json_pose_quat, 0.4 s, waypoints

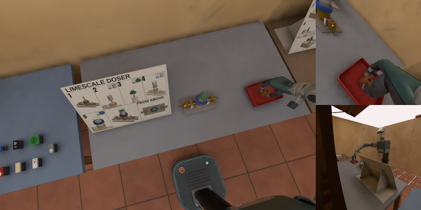R 471 -364 43, 0 0 -100, 94 34 0, 22, tips 15 28 124, 24 64 125, 6 66 125, -10 43 56, -22 42 51. Base. Camera 329 243 832, 27 -6 -96, -25 -97 -1
{"arm": {"position": [0.471, -0.364, 0.043], "rotation": [0.001, -0.577, -0.817, 0.000], "gripper": 0.022, "thumb": [0.015, 0.028, 0.124], "index": [0.024, 0.064, 0.125], "middle": [0.006, 0.066, 0.125], "ring": [-0.010, 0.043, 0.056], "little": [-0.022, 0.042, 0.051]}, "base": [0.000, 0.000, 0.000]}

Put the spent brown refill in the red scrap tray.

{"arm": {"position": [0.471, -0.364, 0.037], "gripper": 0.007, "thumb": [0.016, 0.044, 0.120], "index": [0.022, 0.057, 0.123], "middle": [0.006, 0.058, 0.122], "little": [-0.021, 0.041, 0.051]}, "base": [0.000, 0.000, 0.001]}
